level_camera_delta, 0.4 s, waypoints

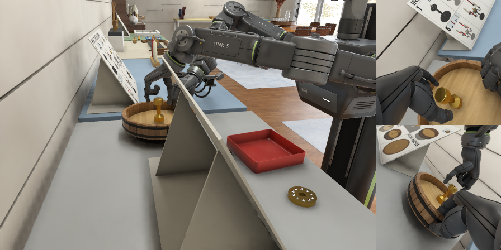R -16 314 844, -19 95 -25, -58 -32 -75, 6, tips 12 29 104, 18 47 106, 3 48 105, -11 51 102, -24 57 92. L -85 257 761, 0 100 0, 97 0 -26, 36, tips 12 -6 105, 13 -73 105, 6 -37 62, -8 -34 55, -18 -33 50. Base. Camera 366, 0 41 91, 100 -1 0

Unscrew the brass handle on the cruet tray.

R500500500500500500494t501515495i499488496m500496498r499498499l500499500 L501500500500528500501t500500500i500500500m500500500r500500500l500500500 B500500500
